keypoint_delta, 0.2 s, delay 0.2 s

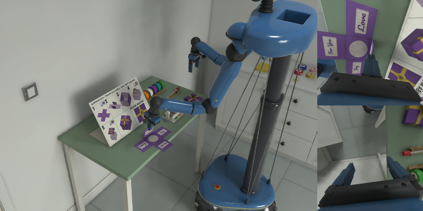R 287 1213 2257, 0 100 0, -56 0 -83, 94. L -44 1282 1590, -17 97 15, -72 -23 66, 0. Base. Camera 1356, 1 57 82, 100 -1 0

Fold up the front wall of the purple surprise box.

R499500500 L475498523535511468529503473 B500500500
